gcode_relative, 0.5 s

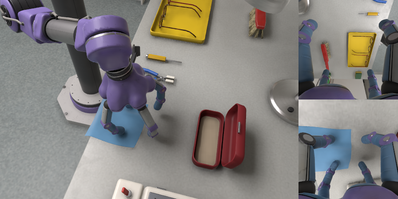R 722 -422 27, 18 7 -98, 90 -40 14, 101, tips 0 -60 179, 60 0 179, 0 60 179, -59 0 179. L 736 -40 298, 0 0 -100, -42 -91 0, 195, tips 0 110 179, 110 0 179, 0 -110 179, -110 0 179. Camera 952 -718 622, -33 49 -81, 83 55 0

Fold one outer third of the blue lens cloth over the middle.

T1 G91 G1 X-18.9 Y-6.4 Z18.3 A0.2 B-0.6 C-0.3 S104.1
T1 M100 (thumb) 0.0 -1.0 0.0
T2 G91 G1 X0.0 Y-0.1 Z0.0
